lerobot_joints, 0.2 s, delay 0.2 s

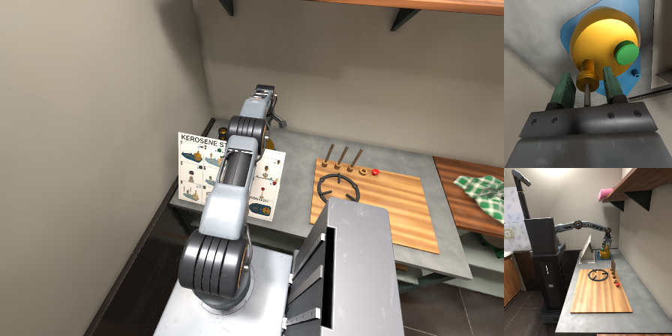R joints 86 73 38 0 69 110, 103 -636 163, 0 0 -100, 28 96 0, 47. Torso joints 595. Base. Head -75 52. Camera -41 94 836, 16 -59 -79, -97 -26 0
{"j1.pos": 86.1, "j2.pos": 72.9, "j3.pos": 37.9, "j4.pos": -0.2, "j5.pos": 69.0, "j6.pos": 110.0, "grip.pos": 50, "t1.pos": 595.0, "forward.pos": 0.0, "left.pos": 0.0, "turn_left.pos": 0.0, "pan.pos": -74.9, "tilt.pos": 52.1}

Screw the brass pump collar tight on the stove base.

{"j1.pos": 86.1, "j2.pos": 72.9, "j3.pos": 38.0, "j4.pos": 0.0, "j5.pos": 68.9, "j6.pos": 64.4, "grip.pos": 50, "t1.pos": 595.0, "forward.pos": 0.0, "left.pos": 0.0, "turn_left.pos": 0.0, "pan.pos": -74.8, "tilt.pos": 52.1}
